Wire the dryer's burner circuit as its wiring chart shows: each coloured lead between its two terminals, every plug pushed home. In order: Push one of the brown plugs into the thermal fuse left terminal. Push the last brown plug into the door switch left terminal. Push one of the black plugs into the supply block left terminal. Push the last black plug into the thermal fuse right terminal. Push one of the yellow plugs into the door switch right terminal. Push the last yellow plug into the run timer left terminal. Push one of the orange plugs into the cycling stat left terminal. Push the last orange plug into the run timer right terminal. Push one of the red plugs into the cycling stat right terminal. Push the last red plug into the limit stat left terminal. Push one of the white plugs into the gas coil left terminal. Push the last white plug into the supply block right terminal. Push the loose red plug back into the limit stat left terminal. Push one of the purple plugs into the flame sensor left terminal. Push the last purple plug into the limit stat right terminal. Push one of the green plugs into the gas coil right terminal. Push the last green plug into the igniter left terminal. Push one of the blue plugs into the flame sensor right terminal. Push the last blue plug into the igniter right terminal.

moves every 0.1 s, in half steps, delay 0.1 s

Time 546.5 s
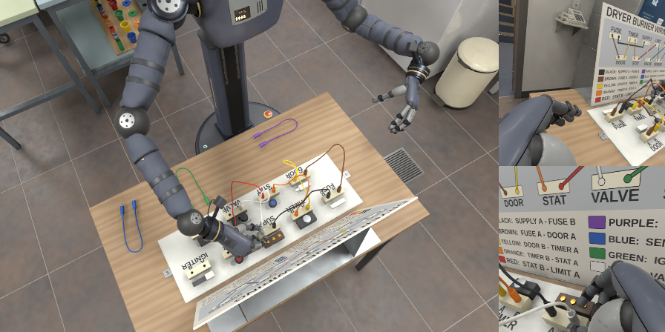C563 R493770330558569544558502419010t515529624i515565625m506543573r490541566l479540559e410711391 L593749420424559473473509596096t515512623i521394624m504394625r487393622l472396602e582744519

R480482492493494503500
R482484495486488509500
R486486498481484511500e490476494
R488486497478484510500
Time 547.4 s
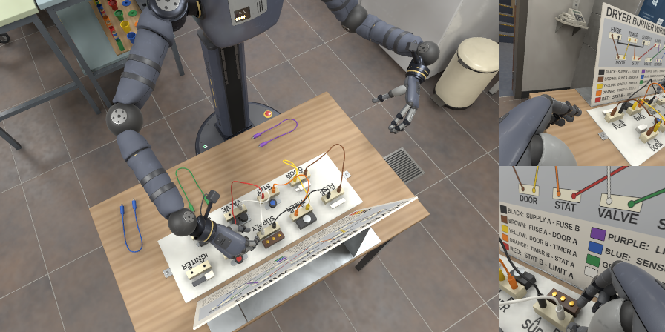C563 R488766329547579539567496426011t515529624i515565625m507544574r490541566l479540559e407706390 L593749420424559473473509596096t515512623i521394624m504394625r487393622l472396602e582745519

R496492500489494505500
R489488501483486510500
R485488501479482512500
R483494501479482512500
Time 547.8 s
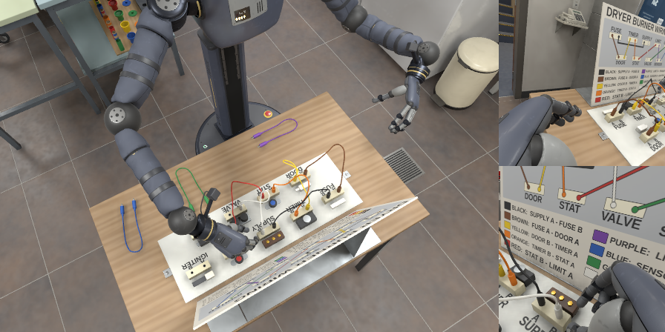C563 R487765329541584535572493431011t515529624i515565625m507544574r490541566l479540559e406704389 L593749420424559473473509596096t515512623i521394624m504394625r487393622l472396602e582745519

R485500501478484510500
R487502500478484510500
R485504501477482513500
R485504501477482513500
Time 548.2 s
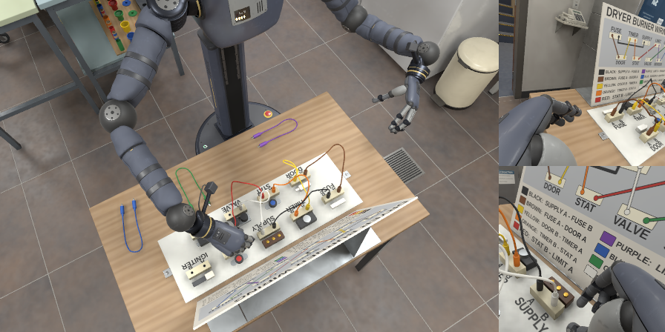C563 R483765328530592525581490442011t515529624i515565625m507544574r490541566l479540559e404702390 L593749420424559473473509596096t515512623i521394624m504394625r487393622l472396602e582745519

R483504501479484512500
R484502503479484512500
R484502503478482510500
R486502502478482510500
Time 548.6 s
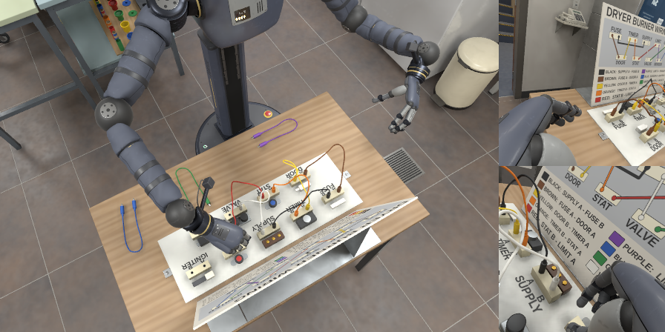C563 R479766328517598511590489457011t515529624i515565625m507544574r490541566l479540559e401700391 L593749420424559473473509596096t515512623i521394624m504394625r487393622l472396602e582745519

R485504501479482512500e490486503
R486504502479482512500
R484502503479484512500
R485504505479484512500
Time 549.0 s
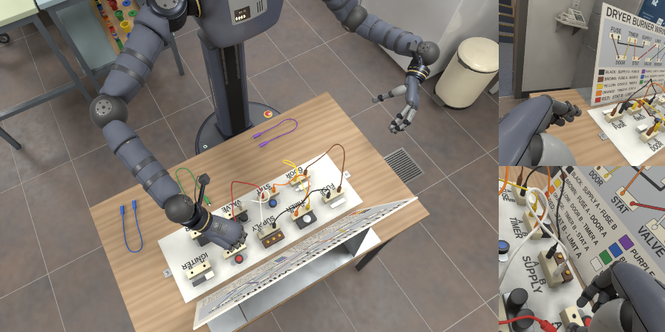C563 R476767328509600499595491469011t515529624i515565625m507544574r490541566l479540559e398698391 L593749420424559473473509596096t515512623i521394624m504394625r487393622l472396602e582744519

R490510507482486509500
R498518510487490506500
R503522512491492504500
R505522511491492504500
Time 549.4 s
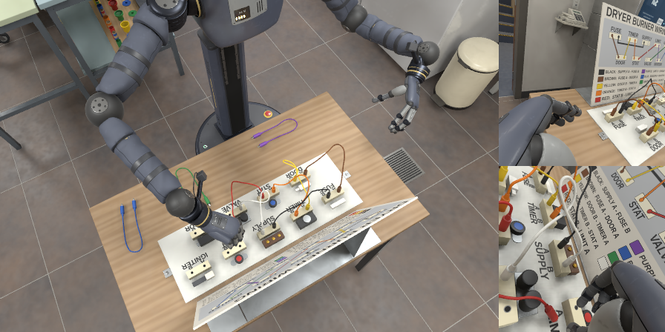C563 R474770329504599488597494478011t515529624i515565625m507544574r490541566l479540559e397698392 L593749420424559473473509596096t515512623i521394624m504394625r487393622l472396602e582744519

R503520512491494504500
R502518513495496503500
R500512509496496502500
R500508504497498504500
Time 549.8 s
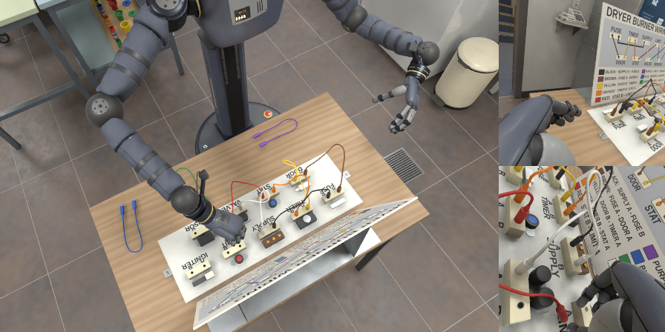C563 R474774331502598483598495483011t515529624i515565625m507544574r490541566l479540559e396699393 L593749420424559473473509596096t515512623i521394624m504394625r487393622l472396602e582744519

hold
hold
hold
R503504505
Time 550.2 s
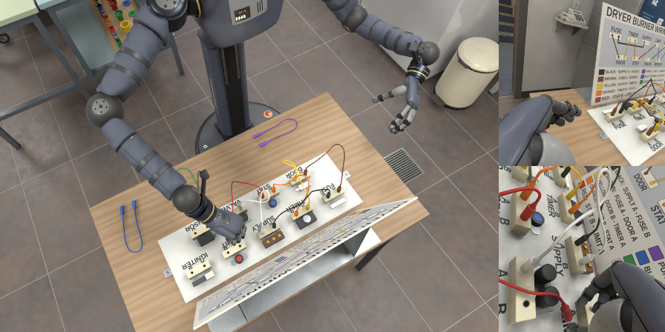C563 R474774332500598481599496483011t515529624i515565625m507544574r490541566l479540559e396699392 L593749420424559473473509596096t515512623i521394624m504394625r487393622l472396602e582744519

R504508509
R504512513
R503512512
R502510508
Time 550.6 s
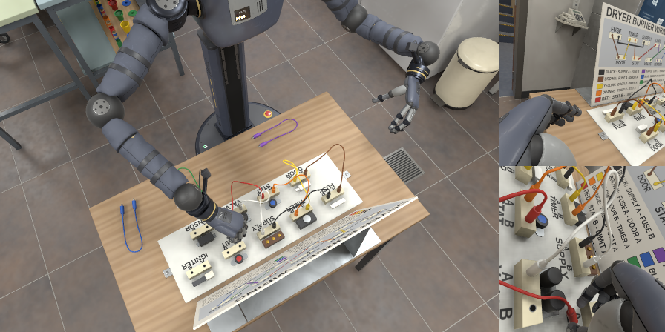C563 R475777334500598481599496483011t515529624i515565625m507544574r490541566l479540559e396700393 L593749420424559473473509596096t515512623i521394624m504394625r487393622l472396602e582744519

R502508504
hold
hold
hold
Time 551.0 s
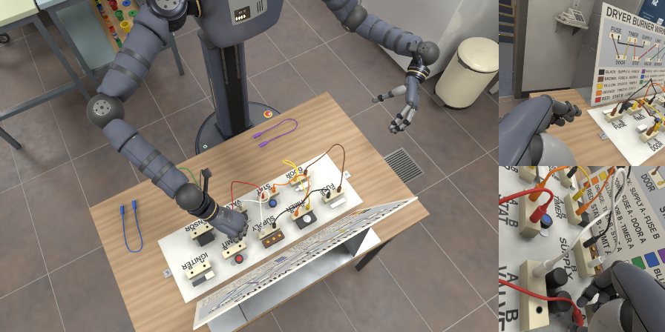C563 R476778334500598482599496483011t515529624i515565625m507544574r490541566l479540559e396700393 L593749420424559473473509596096t515512623i521394624m504394625r487393622l472396602e582744519

R500500500t500505500i500496500
hold
Rt500505500i500496500
Rt500505500i500495500
R500500500t500505500
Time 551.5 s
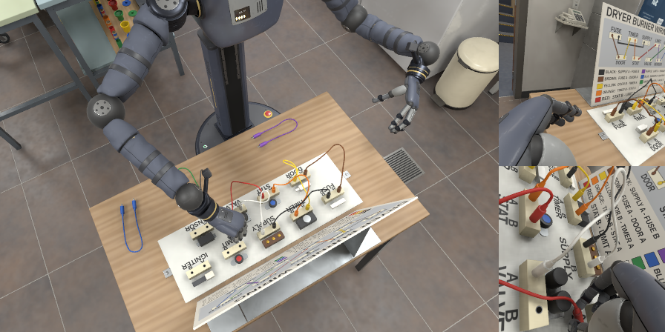C563 R476778334500598482599496483003t515534625i515560625m507544574r490541566l479540559e396700393 L593749420424559473473509596096t515512623i521394624m504394625r487393622l472396602e582744519

Rt500505500i500495500
Rt501503499i501497499
Rt501507497i501492497m500500497r500500498l500500498
Rt501509497i501491497r500500497
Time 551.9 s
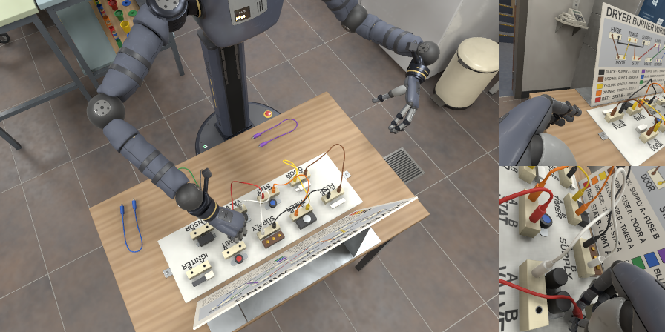C563 R476778334500598482599496483001t515535625i516559626m507544574r490541565l479540559e397700393 L593749420424559473473509596096t515512623i521394624m504394625r487393622l472396602e582744519

Rt501510497m500500497l501500497
R500500500m500500497r500500497
Ri502491497m500500497r500500497l501501498
Rm500500497l500500498
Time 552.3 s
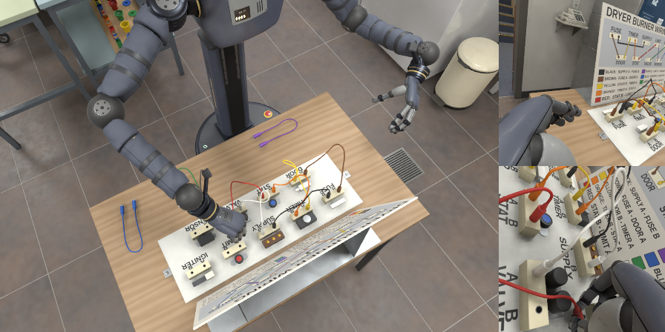C563 R476778334500598482599496483000t515536624i516558626m507544570r490541562l479540556e397700393 L593749420424559473473509596096t515512623i521394624m504394625r487393622l472396602e582744519

Rm500500497r500500497l500500498
hold
Rm500500497r500501497l500501498
hold
R500494500m500500497r500501498l500501498
